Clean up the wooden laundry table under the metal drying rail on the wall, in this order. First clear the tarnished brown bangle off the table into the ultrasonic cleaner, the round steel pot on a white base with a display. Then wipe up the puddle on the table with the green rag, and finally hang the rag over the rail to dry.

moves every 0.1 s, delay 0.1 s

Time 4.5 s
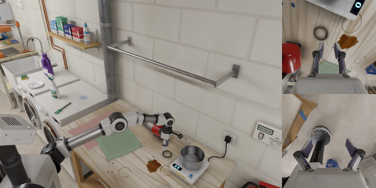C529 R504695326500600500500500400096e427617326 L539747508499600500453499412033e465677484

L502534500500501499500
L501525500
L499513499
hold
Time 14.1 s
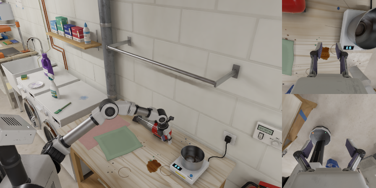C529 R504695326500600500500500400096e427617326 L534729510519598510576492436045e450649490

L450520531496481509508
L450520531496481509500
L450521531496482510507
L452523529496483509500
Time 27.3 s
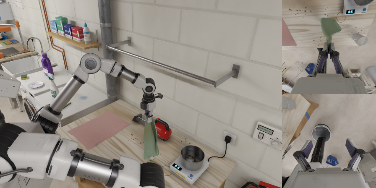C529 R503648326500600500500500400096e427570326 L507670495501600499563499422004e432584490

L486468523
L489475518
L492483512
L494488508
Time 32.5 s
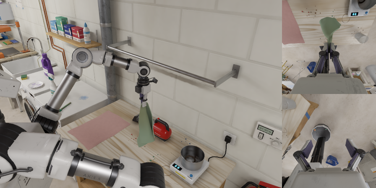C529 R504648326500600500500500400096e427570326 L501656506500600499564499423004e425582496

hold
hold
hold
hold
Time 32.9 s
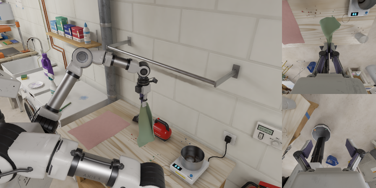C529 R504648326500600500500500400096e427570326 L501656506500600499564499423004e425582496

hold
hold
hold
hold
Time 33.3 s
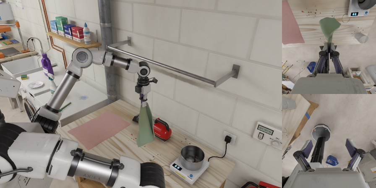C529 R504648326500600500500500400096e427570326 L501656506500600499564499423004e425582496

hold
hold
hold
hold
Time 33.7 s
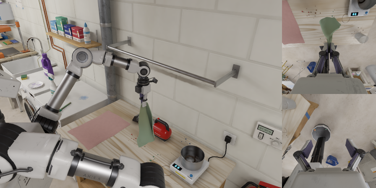C529 R504648326500600500500500400096e427570326 L501656506500600499564499423004e425582496

hold
hold
hold
hold
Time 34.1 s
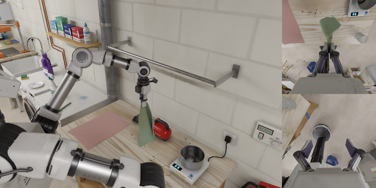C529 R504648326500600500500500400096e427570326 L501656506500600499564499423004e425582496

hold
hold
hold
hold
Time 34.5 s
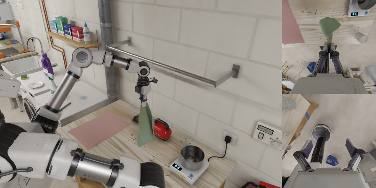C529 R504648326500600500500500400096e427570326 L501656506500600499564499423004e425582496

hold
hold
hold
hold
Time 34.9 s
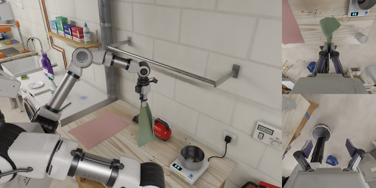C529 R504648326500600500500500400096e427570326 L501656506500600499564499423004e425582496

hold
L496490508501492499500
L493481518501485498500
L491476524501480497500
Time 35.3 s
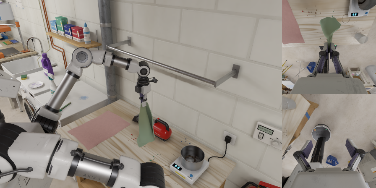C529 R504648326500600500500500400096e427570326 L501654508501600500569499427004e422582498

L491477525501480497500
L492477525501480497500
L492477524501480498500
L493477523502480498500
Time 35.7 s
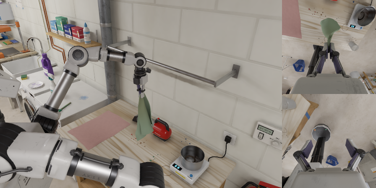C529 R503648326500600500500500400096e427570326 L498645519505600501586496449004e417583503

L493477523502480497500
L492475524502480497500
L491475524502480496500
L492473524502481496500
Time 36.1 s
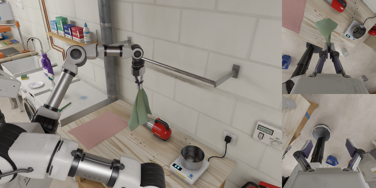C529 R504648326500600500500500400096e427570326 L495636529508600505597493475004e414583506

L493471522502481495500
L495469521503481493500
L496467520504482492500
L497463519505483491500
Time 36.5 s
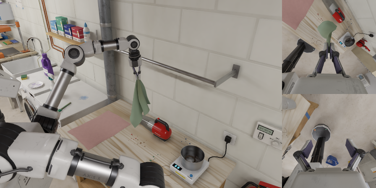C529 R504648326500600500500500400096e427570326 L493624539514598510599485501004e411582506

L497460518506484489500
L499457515507486487500
L500456513508487486500
L502455510509489485500
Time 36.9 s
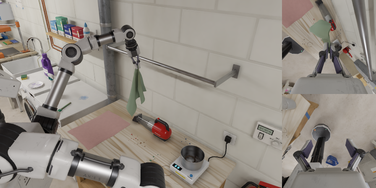C529 R504648326500600500500500400096e427570326 L493608546526594522593469520004e408579504

L503455509509490485500
L504454508509491484500
L504454508509491483500
L504453508509492483500
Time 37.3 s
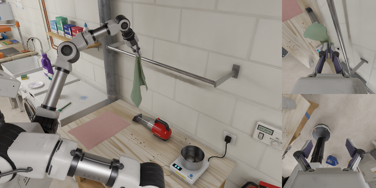C529 R504648326500600500500500400096e428570326 L495590551541583537581448528004e406576500

L504453508509493483500
L505453508509494482500
L506454507509495482500
L507454506509496482500
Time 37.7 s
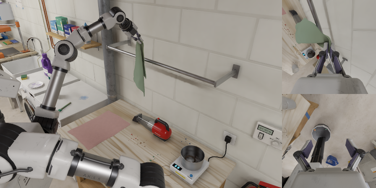C529 R504648326500600500500500400096e428570326 L498572555555567551563427527004e405573497

L507455506510496481500
L507456507510496481500
L507457508510496481500
L509460509510497482500
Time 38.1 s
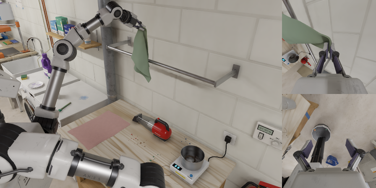C529 R504648326500600500500500400096e428570326 L501552559566541563538410519004e406572495

L511464511510498482500
L512467513511499482500
L513470514511499482500
L514472515512499482500
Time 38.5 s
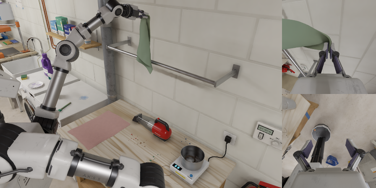C529 R504648326500600500500500400096e428570326 L506540563571519568518402508004e410574495

L515475516512500483500
L519482519512500483500
L522492523511500484500
L524514525508500489500
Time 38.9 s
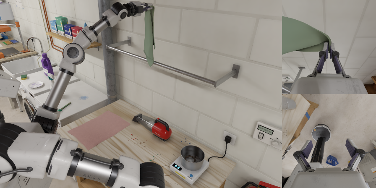C529 R503648326500600500500500400096e427570326 L513531571572491569495400493004e421581498

L524534525
L520548522499500502500
L513552516494500506500
L504550507490499510500
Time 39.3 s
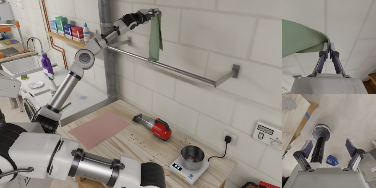C529 R504648326500600500500500400096e427570326 L523545581572487568491401490004e425588503

L498547499488499513500
L494543493486500515500
L492540491486500515500
L491538490485500515500
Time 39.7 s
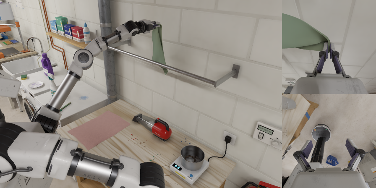C529 R503648326500600500500500400096e427570325 L523566581571515569511401510004e422587505

L490536490485500515500
L488533488486500515500
L485529485486500515500
L482525482486500515500
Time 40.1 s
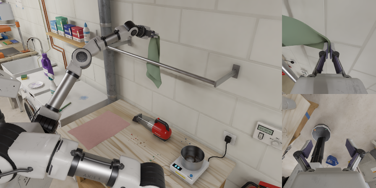C529 R504648326500600500500500400096e427570326 L520579578566539564528408526004e420586505

L479522479486500515500
L477519477486500515500
L475517475485500515500
L474516473485500515500
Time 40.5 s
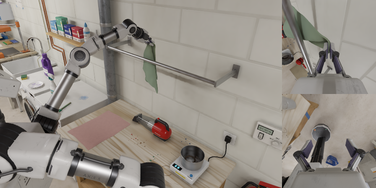C529 R503648326500600500500500400096e427570326 L512588570556563554546422543004e419584503

L473516473486499515500
L474520474486499516500
L476527476486500515500
L482535482488500513500
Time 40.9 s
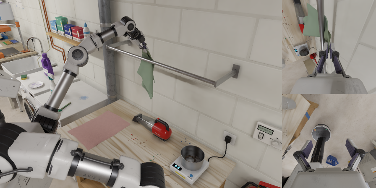C529 R503648326500600500500500400096e427570326 L503596560541582540559443557004e417582503

L488540488490499510500
L493541494492499508500
L496540497494500506500
L498536499496500504500
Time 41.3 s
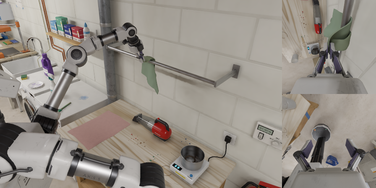C529 R504648326500600500500500400096e427570326 L499612557529591529566459563004e415585507

L499532499497500503500
L499529500498500502500
L500527501499500502500
L501525502499500501500
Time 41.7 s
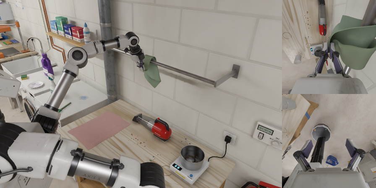C529 R504648326500600500500500400096e427570326 L500625557526593525567464565004e415588511

L501522502499500501500
L500514500
hold
L498499498
